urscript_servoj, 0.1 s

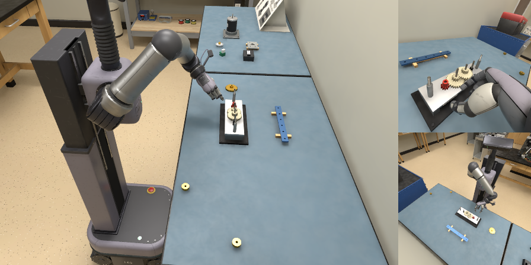R joints 138 -12 64 105 96 84 5, 426 120 90, 53 20 -82, 37 -93 1, 17, tips 12 18 104, 13 60 106, 6 36 62, -8 34 55. Torso joints 676. Base. Camera 414 -879 770, -5 75 -66, 100 8 0
servoj([2.4017, -0.2161, 1.1119, 1.8263, 1.6805, 1.4729, 0.0845])
rq_move(201)
set_thumb([0.012, 0.018, 0.104])
set_index([0.013, 0.060, 0.106])
set_middle([0.006, 0.036, 0.062])
set_ring([-0.008, 0.034, 0.055])
set_torso([0.676])
set_base([0.000, 0.000, 0.0000])

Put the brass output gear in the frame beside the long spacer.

servoj([2.3938, -0.2559, 1.1312, 1.8405, 1.5576, 1.3784, 0.0471])
